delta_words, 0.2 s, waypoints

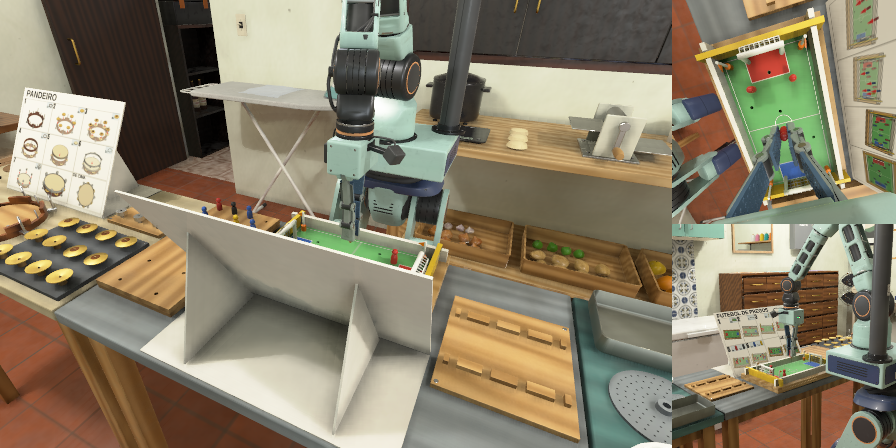R 33 365 611, 0 100 0, -43 0 -90, 13. Base. Camera 1296, 1 50 86, 100 -1 0

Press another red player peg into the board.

R right 14 down 26 near 5 tipaway 0 close 13 B500500500
